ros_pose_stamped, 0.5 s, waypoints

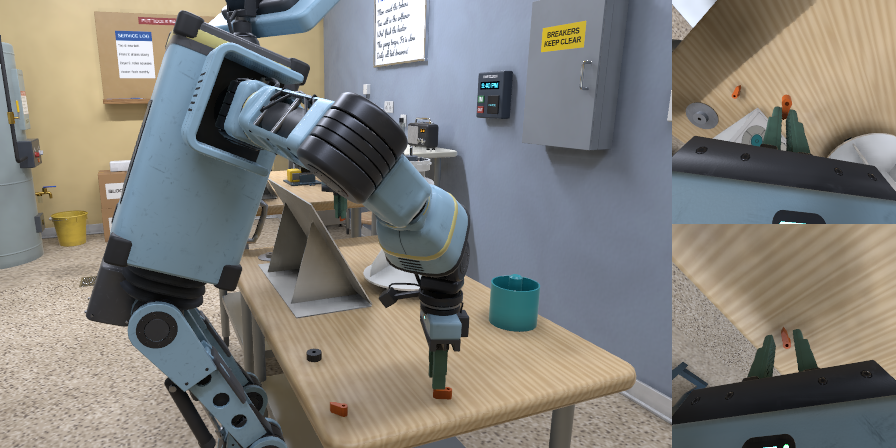R 300 -451 41, 0 0 -100, 36 93 0, 26. L 440 367 136, 1 0 -100, 67 -74 0, 8. Base. Camera -125 -1123 494, 34 91 -24, 94 -35 -1
right_pose: {position: {x: 0.3002, y: -0.4505, z: 0.0407}, orientation: {x: -0.186, y: -0.983, z: -0.001, w: 0.002}}
right_gripper: {position: 0.0262}
left_pose: {position: {x: 0.4403, y: 0.3675, z: 0.1355}, orientation: {x: -0.933, y: -0.359, z: -0.003, w: 0.000}}
left_gripper: {position: 0.0081}
base: {forward: 0.0000, left: 0.0000, turn_left: 0.000}

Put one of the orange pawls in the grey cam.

right_pose: {position: {x: 0.3000, y: -0.4506, z: 0.0401}, orientation: {x: -0.186, y: -0.983, z: 0.000, w: 0.002}}
left_pose: {position: {x: 0.4537, y: 0.3080, z: 0.3070}, orientation: {x: -0.794, y: -0.609, z: -0.002, w: 0.000}}
left_gripper: {position: 0.0000}
